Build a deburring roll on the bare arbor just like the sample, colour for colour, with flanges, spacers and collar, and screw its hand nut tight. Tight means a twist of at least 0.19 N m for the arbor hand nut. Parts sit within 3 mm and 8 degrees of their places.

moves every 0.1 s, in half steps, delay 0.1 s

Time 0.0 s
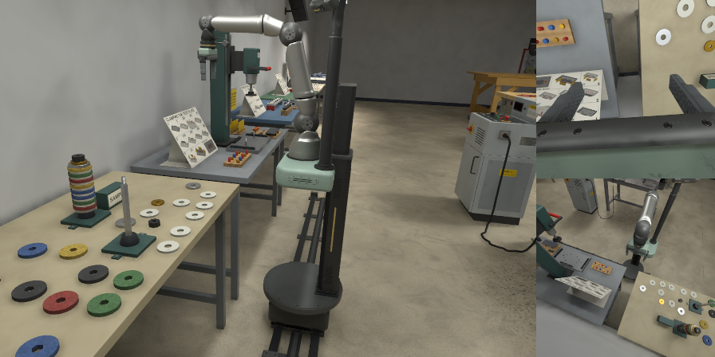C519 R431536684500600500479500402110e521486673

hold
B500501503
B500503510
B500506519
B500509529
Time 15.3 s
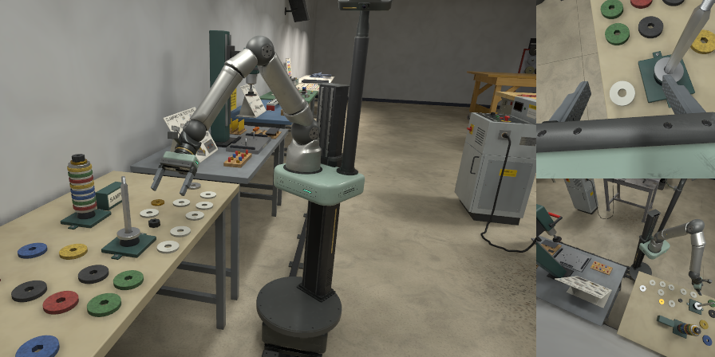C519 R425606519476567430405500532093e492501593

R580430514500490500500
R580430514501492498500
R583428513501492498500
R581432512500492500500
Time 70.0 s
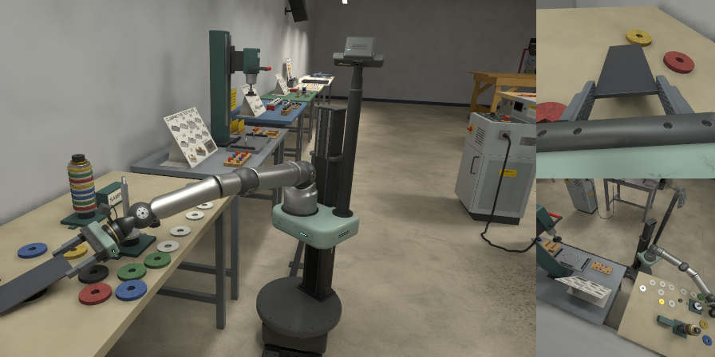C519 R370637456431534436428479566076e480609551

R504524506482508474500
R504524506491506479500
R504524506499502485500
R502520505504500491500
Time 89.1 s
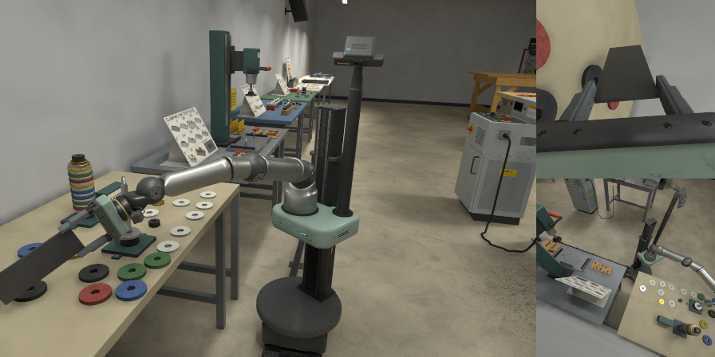C519 R380618452430539439473408472076e487596550

hold
hold
hold
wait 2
R499492497
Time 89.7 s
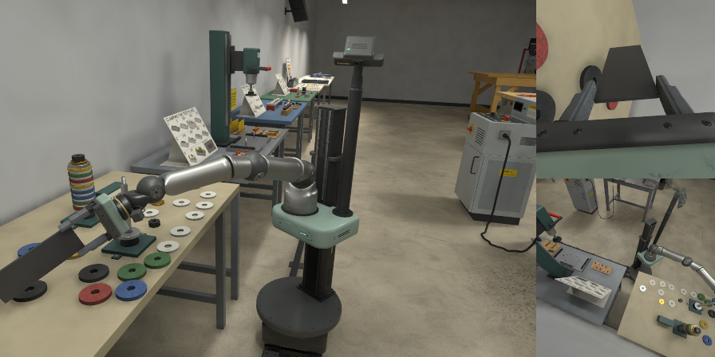C519 R380617452430538439473407473076e487595550

hold
R499494497
hold
hold
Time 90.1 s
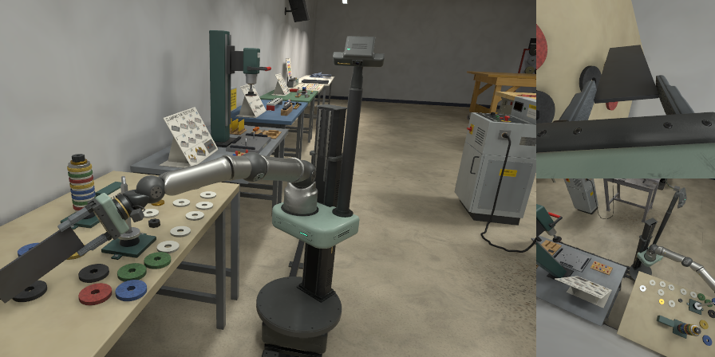C519 R380617452430538439473407473076e487596550

R507484505
R515472512499500504500
R524458520499500502500
R528450528501500498500
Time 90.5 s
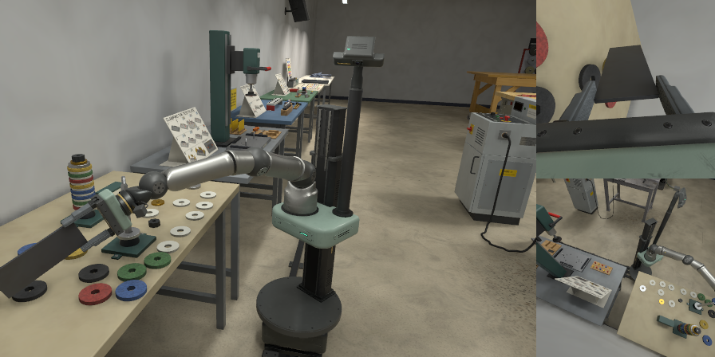C519 R382614454430538439473408473076e489591550

R535436533503500497500
R538426536505500493500e540440513
R536418540508500490500e531448514
R534410545509500488500e515452521
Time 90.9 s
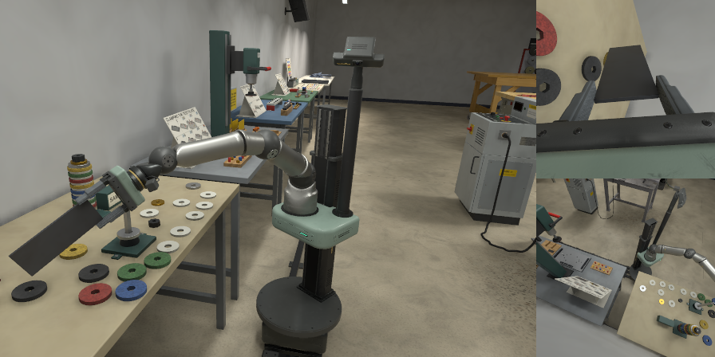C519 R390601462434547442466412467076e498577553

R530404550510500487500e501458526
R527408553512500485500e484470526
R517412562512500485500e473476526
R511420571511500487500e467480530
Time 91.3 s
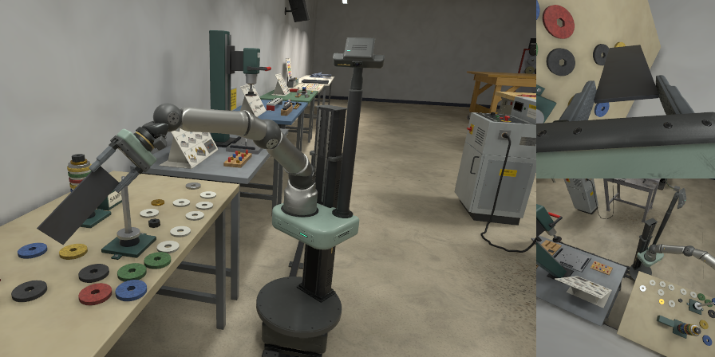C519 R397582474442564449454423456076e498569560

R499436581508500490500e472474534
R482452590505500493500e479468537
R458478591e482470536
R440500584499500502500e481476531
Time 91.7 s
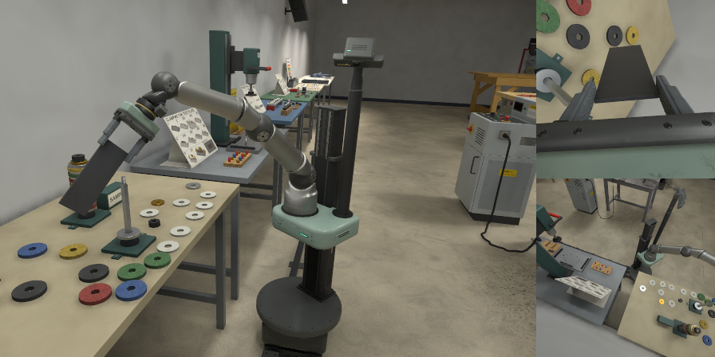C519 R395570493449573454447431450076e492565568

R429522573497500503500e478482524
R424532563493502508500e479486522
R423544554492502510500e479494520
R424548548491500512500e472500517
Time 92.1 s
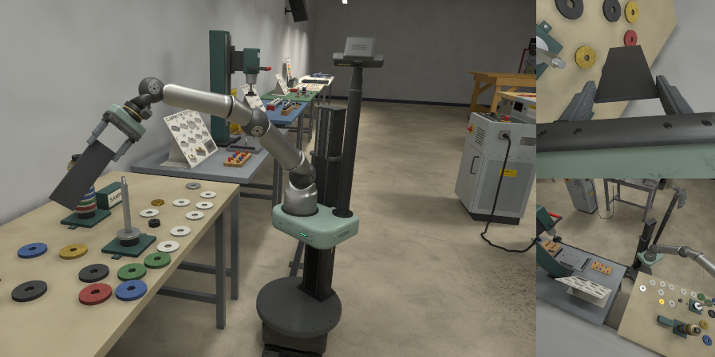C519 R379576508447570452448429452076e487562575

R421554542489500513500e466508515
R422558536489500511500e458520514
R425556527492502510500e448534512
R433552519493502508500e446544511
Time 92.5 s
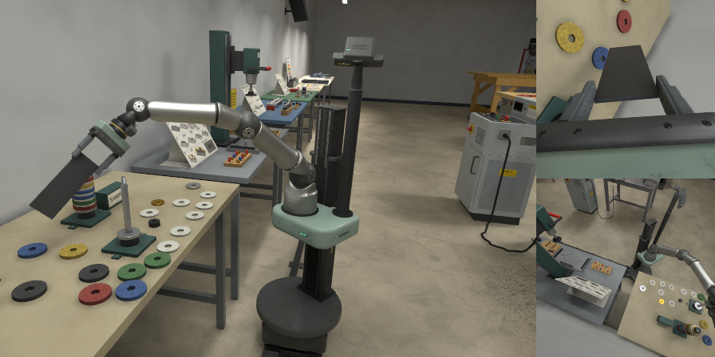C519 R361589516443564448453423457076e480566578

R442546512495500507500e447548509
R452538507496500505500e451546509
R469530503e466534506
R480522501e480520501
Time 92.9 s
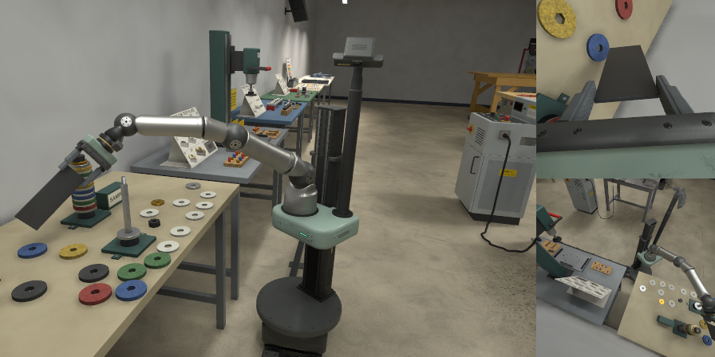C519 R349600519442561447455421458076e469577581

R492508499e490506498
Re496498500
R500494500e498494499
Re497494501
hold
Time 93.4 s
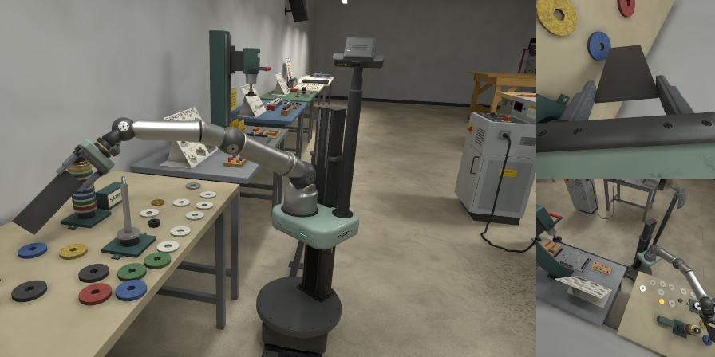C519 R348603519442561447455421458076e466581581

hold
R493508495
R489522489
R489538489
R492542493
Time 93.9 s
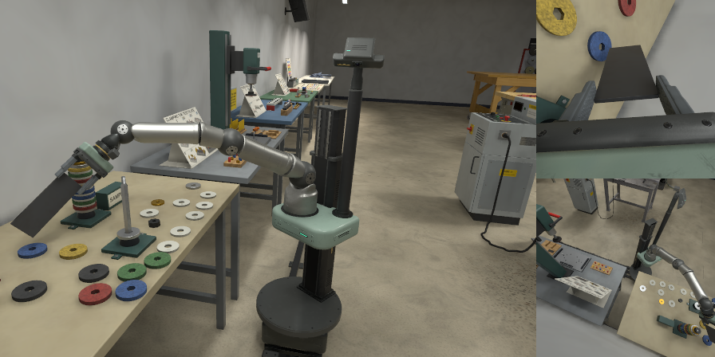C519 R347606518441561447455421458076e465583581

R493538495
R499524497
R503506503
R507496509
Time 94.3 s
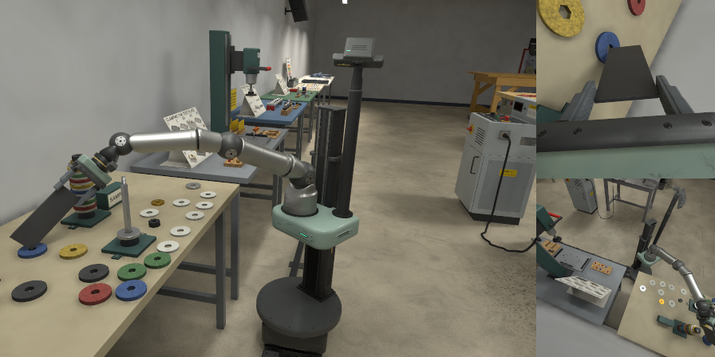C519 R345615517441561447455421458076e465585580

R512492518
R522494526
R531494536
R540494546
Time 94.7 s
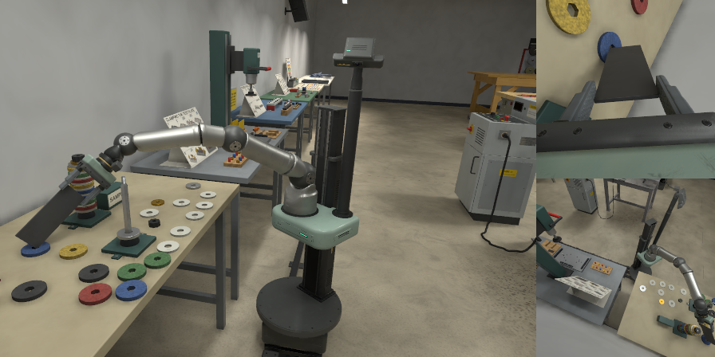C519 R348616520441561447455421459076e469577581

R548494553
R554496555
R558496555
R562496550e548442531
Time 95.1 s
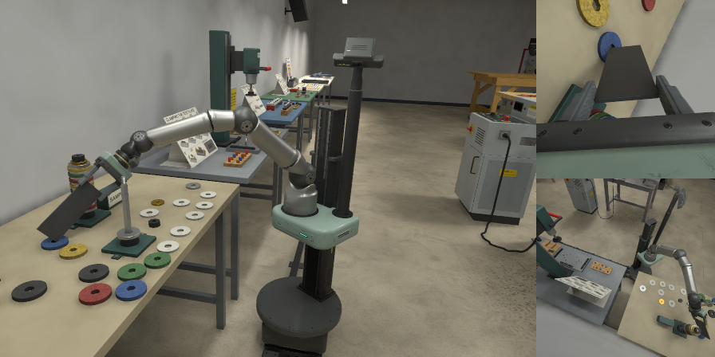C519 R359616532441561447455420459076e479561587

R563496548e550448532
R563494548e546450541
R562494550e544454547
R560494551497498501500e541460548
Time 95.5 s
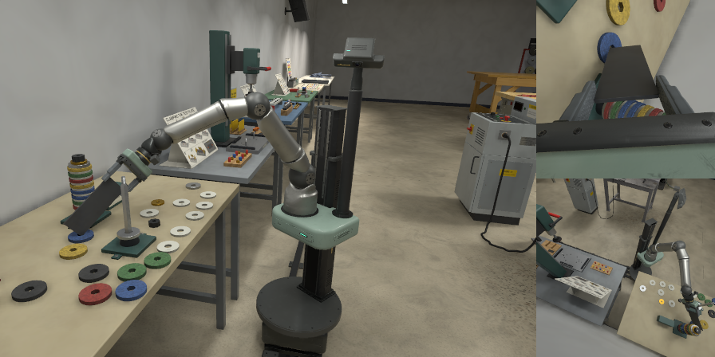C519 R373616543441561447455421459076e490549595

R553494557497494501500e535466548
R546492563499492504500e529472546
R541494565497490503500e528478545
R539494565497488503500e523482541
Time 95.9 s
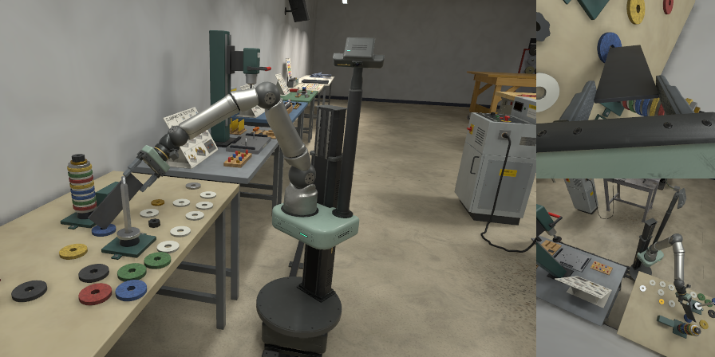C519 R385616556443561445457421457076e498541605

R536494557e524484533
R534494545499496502500e525486525
R527496534e519490518
R518496526e515494512
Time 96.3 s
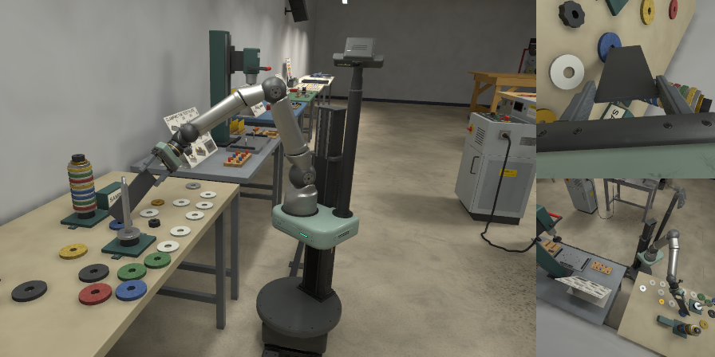C519 R394615568447561441460421454076e504538613

R509496514e508498507
R504494506e504498506
R501480503497500503500
R502464501
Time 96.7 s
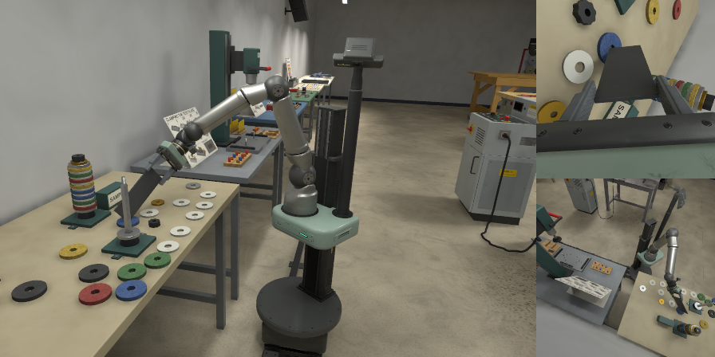C519 R396616572447562441460421453076e506537614

R501462496
R499466491
R488466476494500504500
R475460458
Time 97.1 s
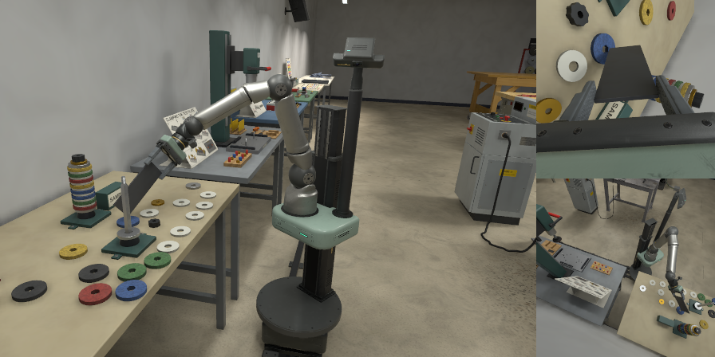C519 R396609571447562441460421453076e509536615

R465456441
R458452432497500501500
R452450424499500502500
R448448418499500502500
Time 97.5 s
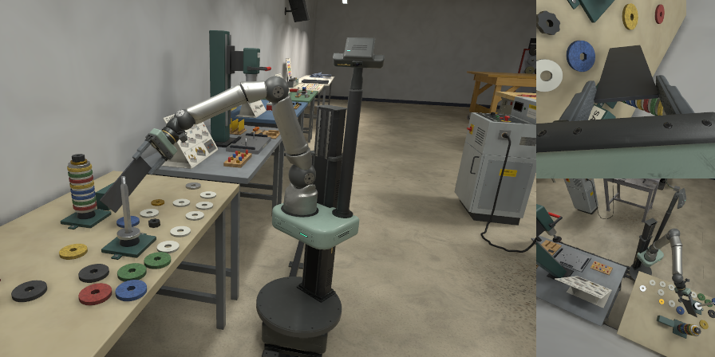C519 R389601559448562441459421454076e505538610

R445448416
R443450416497500503500
R443452414
R442454411493500506500
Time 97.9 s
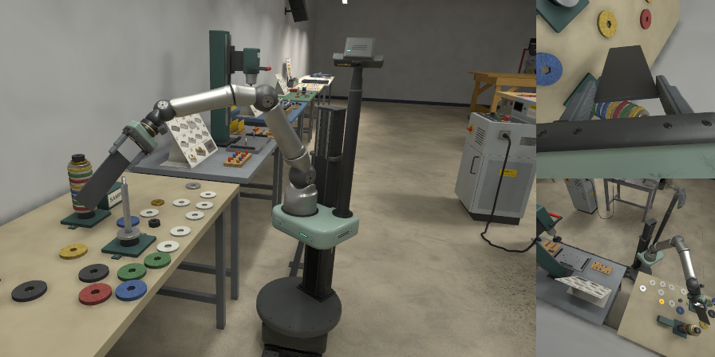C519 R377591541449564443458423452076e494546598

R440460410490500509500
R441468408487500512500
R443480405483500517500
R443494405479500522500
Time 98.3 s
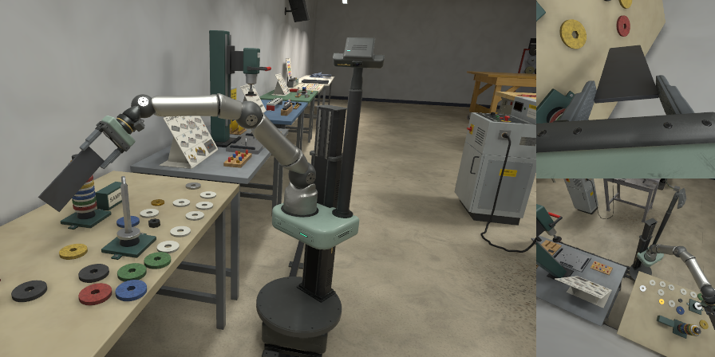C519 R364584520447560440460420455076e480561587

R443510409476500523500
R446524417474500522500
R459532439480500518500
R473532459486500514500
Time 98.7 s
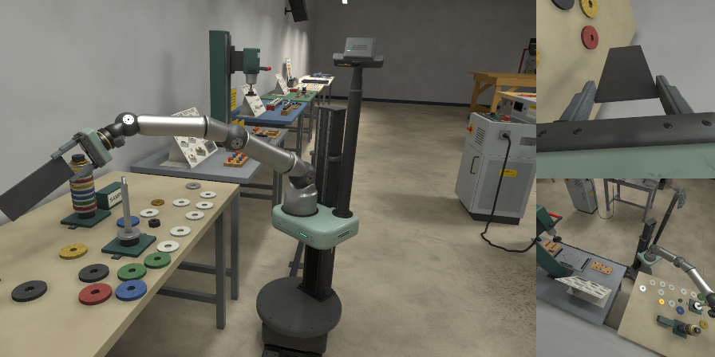C519 R352588500440542432473409469076e467580580

R476526469487502512500
R476534469487502510500
R479552470489500511500
R483564476489500511500
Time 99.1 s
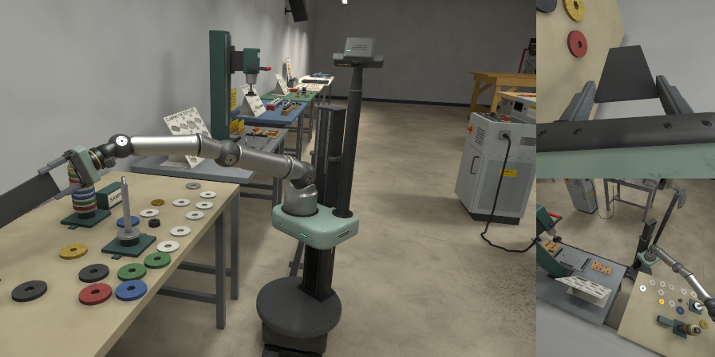C519 R347598491436532430479405476076e462594577

R489564485490500509500
R495558492492500505500
R499544497494500504500
R501530496
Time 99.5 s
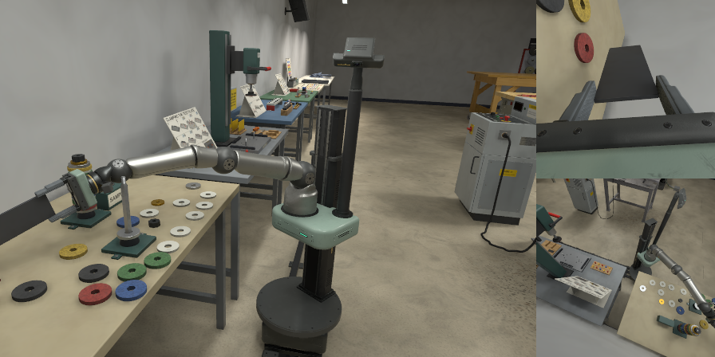C519 R344613488435525428483403482076e460598577

R499510497
R499498497
hold
hold
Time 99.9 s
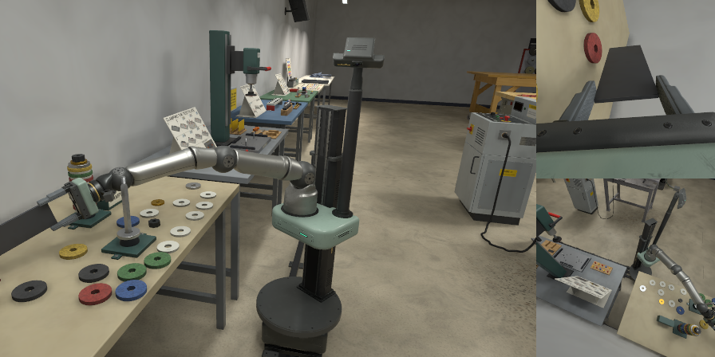C519 R345618487435525428484403481076e460598578

R497494497496500505500
hold
R493500495
R487510489
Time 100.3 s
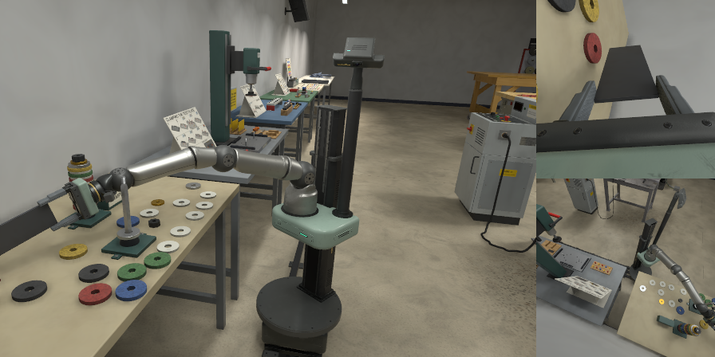C519 R345618488435524428484403482076e459597579

R485528483
R486540486
R490538492494498504500e488598491
R495530496e491566495
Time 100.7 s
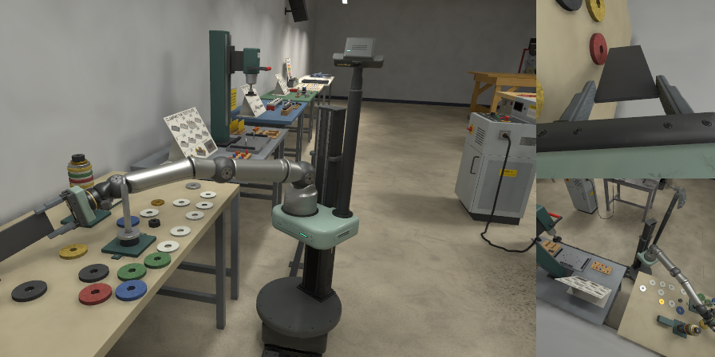C519 R343624485435524428484403482076e458609575

R499516497497500503500e495518496
R499492504499502504500e496490500
R496492511500502500500e494480504
R495486519501502498500e493476506
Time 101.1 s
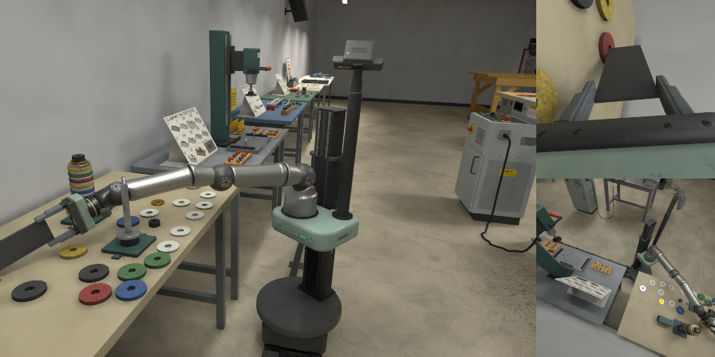C519 R342629485435524428484403481076e458614575

R491482533503500497500e492464514
R489484545503498497500e488462525
R486484557503496497500e487456534
R490482565505496498500e490452537
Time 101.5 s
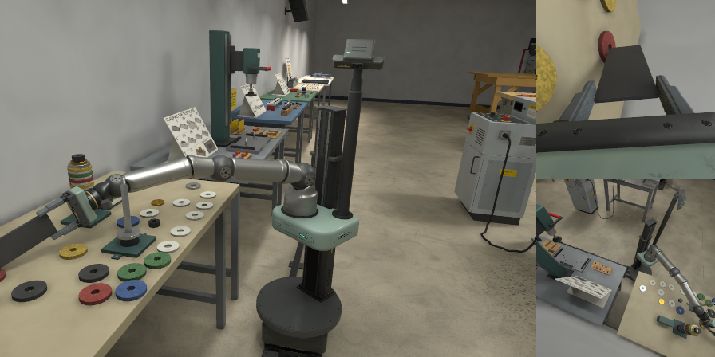C519 R341627493437530428480405478076e457606579

R494478564508500495500e497448529
R502472556512504492500e508446514
R508470546513508488500e514446501
R513470539513510488500e516452498
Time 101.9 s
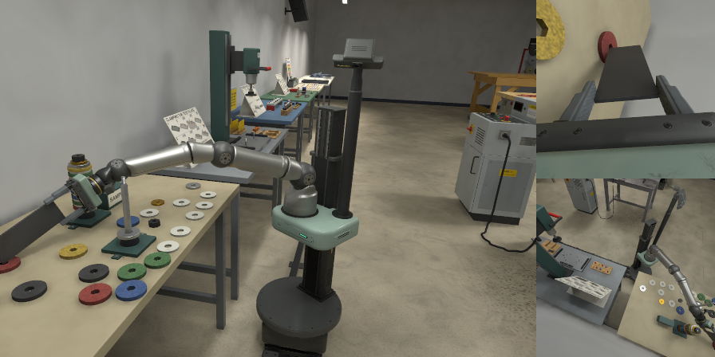C519 R340623507440540431474408469076e458594585

R521472545511508489500e521446502
R531474553510504491500e529430509
R540474556509504493500e534418517
R545476554507502494500e538418523
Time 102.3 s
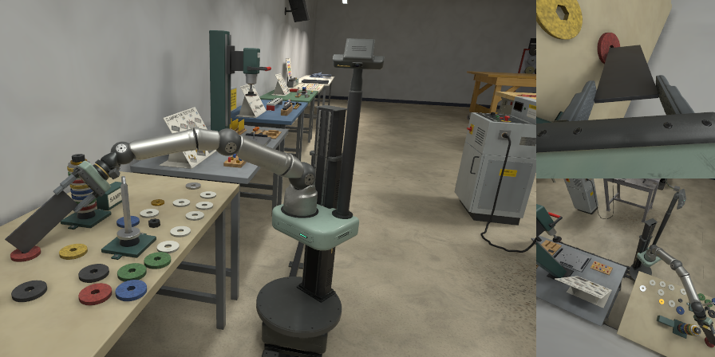C519 R345618518442555440462416461076e464581585

R550482554501500496500e538422530
R549488556500500500500e538426536
R550490554e540432541
R554494549e541438544
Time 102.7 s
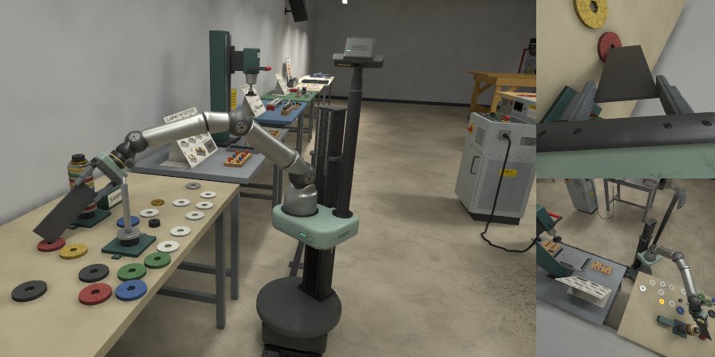C519 R356616530444560444458420457076e473564591

R559494547e539444543
R560494545e543450545
R561494543e541456544
R561496543e541458544
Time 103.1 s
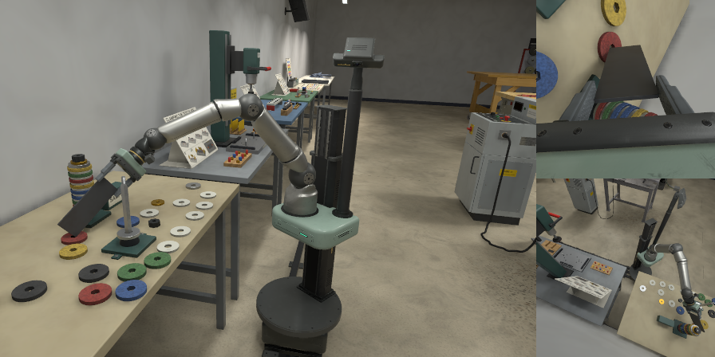C519 R368615541444561444458420457076e483552600

R554496543e538464540
R545496539e532472534
R535496531e527480525
R526496521e519488518
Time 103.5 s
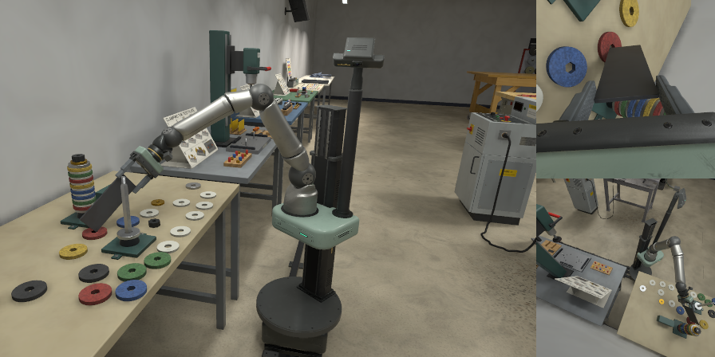C519 R380615551444560443458420457076e492544609

R516496513e511492511
R508496507e504496506
R503486503e505496504
R501470503e509496504
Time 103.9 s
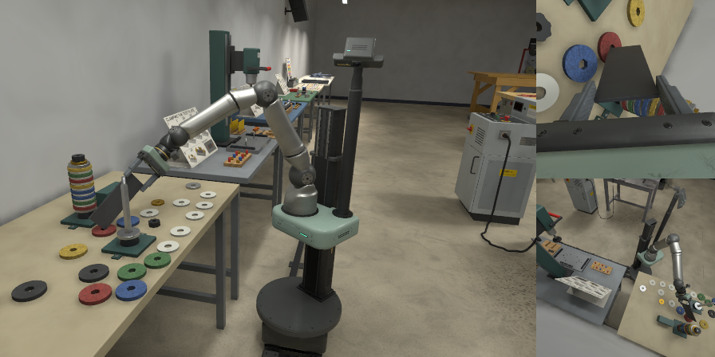C519 R384616554444561444458421457076e496542611

R500466500e507496503
R499478497497500503500e503498503
Re499500504
R500494500
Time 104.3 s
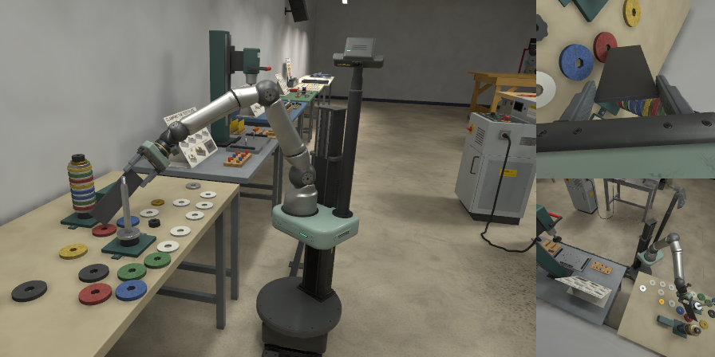C519 R384611554444561444457421456076e497541611

hold
hold
R504482501
R507466503
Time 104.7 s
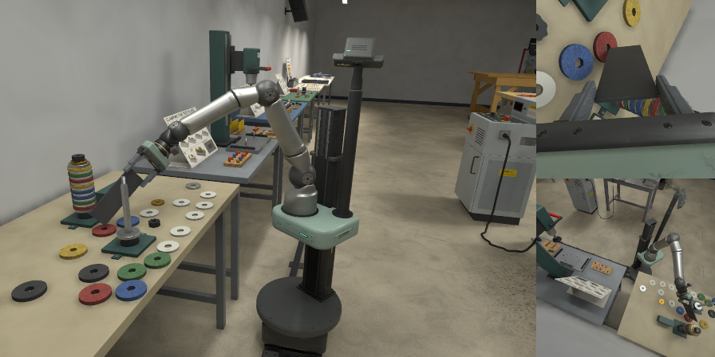C519 R384611554444561444457421456076e497541611

R507448498496500505500
R504438489
R500426472496502505500
R494422459497502503500
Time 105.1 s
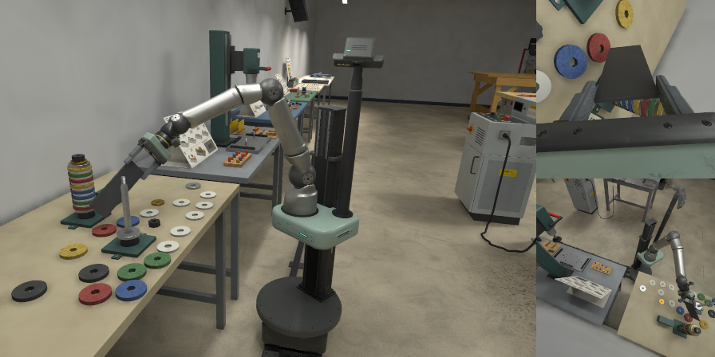C519 R386602554444561444457421457076e501539611

R488420444497502501500
R481420433
R478426423497504503500
R477434422497504503500
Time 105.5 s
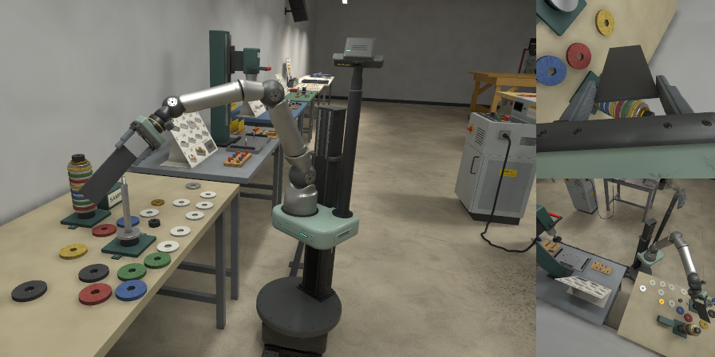C519 R383586542444562446455422456076e501541604

R474440417497502503500
R470446411497504503500
R470456405495504507500
R472466401492502510500
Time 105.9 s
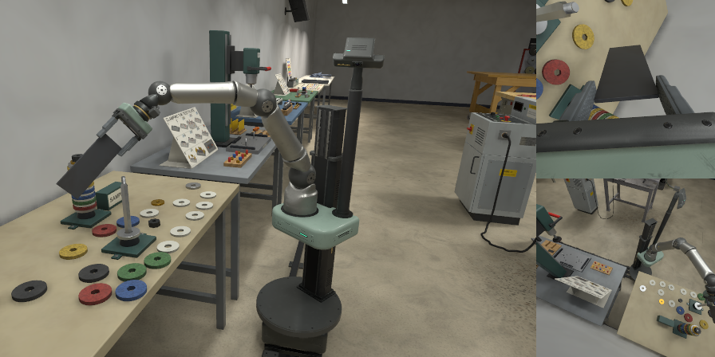C519 R378574524443564449452423457076e493549591

R474478402489504511500
R476492401489504513500
R478508401487504516500
R481522405485504518500
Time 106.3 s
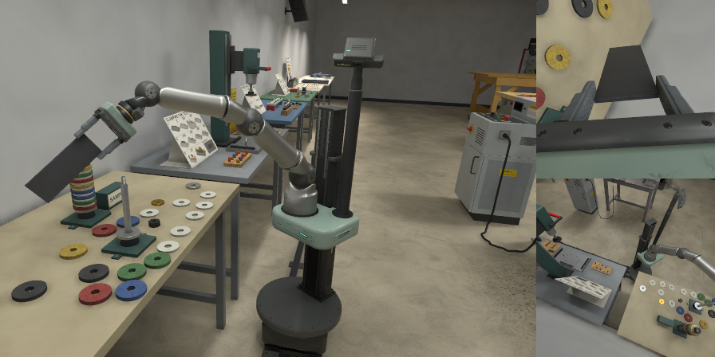C519 R372571502438559448455419462076e481565578

R486536409484502519500
R486546415483502521500
R488556425484504519500
R490562432486502518500
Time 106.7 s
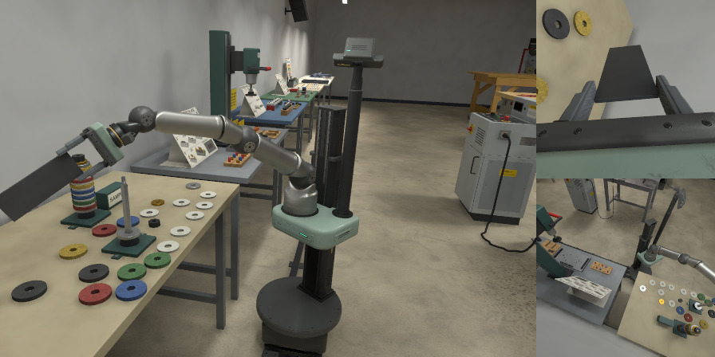C519 R368581481430544444465410473076e479578567

R492568439487502516500
R489572446487502516500
R492572454490502515500
R493568463490502513500
